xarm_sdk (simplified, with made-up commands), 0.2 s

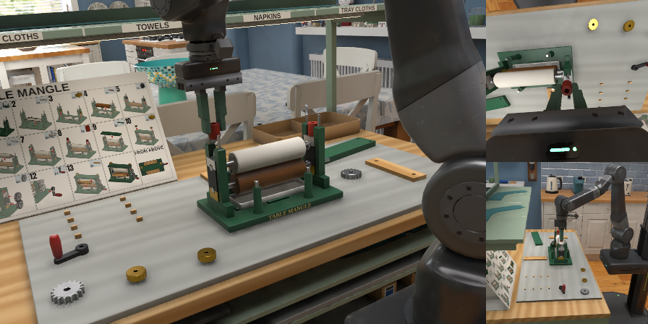R 512 138 981, 0 0 -100, 0 100 0, 20. Base. Camera -240 480 1184, 84 -44 -32, -49 -87 -7
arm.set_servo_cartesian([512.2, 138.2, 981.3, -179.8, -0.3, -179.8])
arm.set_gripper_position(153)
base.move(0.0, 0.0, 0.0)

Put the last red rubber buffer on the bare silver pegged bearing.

arm.set_servo_cartesian([512.2, 139.2, 967.8, -179.8, -0.2, -179.8])
arm.set_gripper_position(112)
base.move(0.0, -0.2, 0.0)
